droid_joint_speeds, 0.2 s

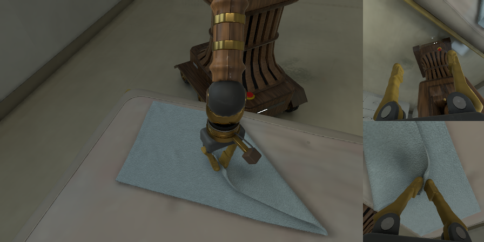R joints 104 17 -12 63 14 -37 -27, 542 -440 50, 6 -2 -100, -5 -100 2, 6. L joints 119 22 82 100 116 89 -105, 409 51 371, 0 0 -100, 0 -100 0, 100. Torso joints 19. Camera 795 -629 567, -61 24 -75, 42 91 -5

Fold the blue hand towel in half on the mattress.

[-0.03, 0.40, 0.00, -0.08, 0.00, 0.15, -0.17, 0.93, 0.00, 0.00, 0.00, 0.00, 0.00, 0.00, 0.00, 0.00, 0.000]
